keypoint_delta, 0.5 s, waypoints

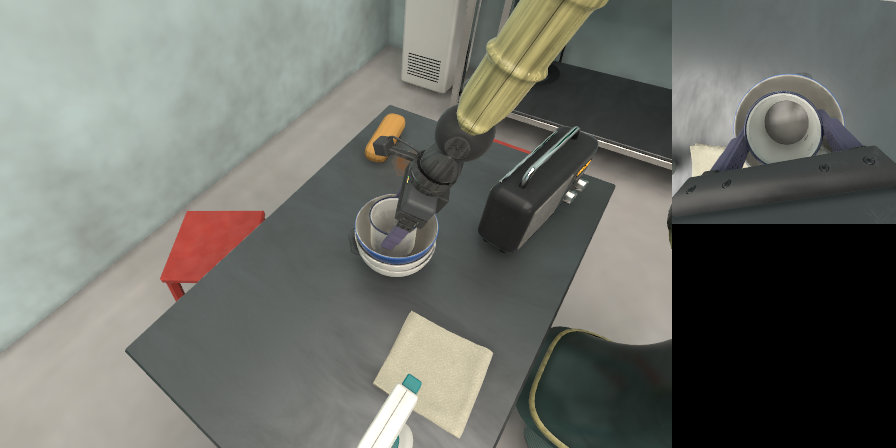R 61 541 440, -37 92 10, 26 0 97, 87. Camera 668, -6 77 63, 100 8 0

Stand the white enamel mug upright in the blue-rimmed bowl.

R498502500500500488506501509
